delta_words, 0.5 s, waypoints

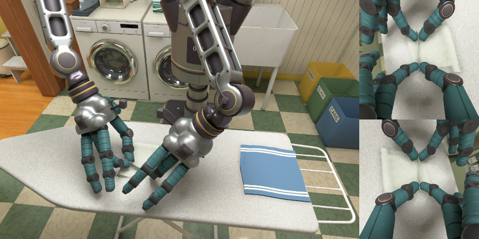R -172 621 446, 45 80 -39, -32 -26 -91, 0, tips 0 -13 232, 37 140 226, 0 13 236, -37 123 232. L -66 621 411, -58 81 -2, 32 25 91, 0, tips 0 15 233, 37 -122 233, 0 -11 236, -37 -121 233. Camera 1534, 1 70 72, 100 -1 0

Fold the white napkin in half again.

R right 2 up 10 away 2 tipleft 1 open 1t500490498i500518487m500505496r500526485 L right 2 up 10 away 2 tipaway 0 open 12t500512499i500471484m500490498r500467481
